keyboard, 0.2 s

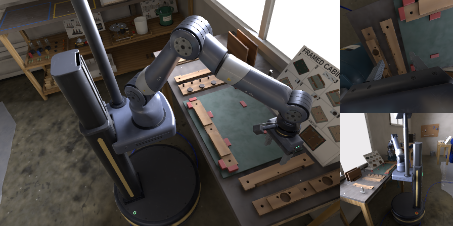R 290 687 413, 0 100 0, -32 0 95, 72. Base. Camera 846, -8 74 67, 99 10 0

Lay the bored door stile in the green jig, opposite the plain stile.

B 1 -46 0.0
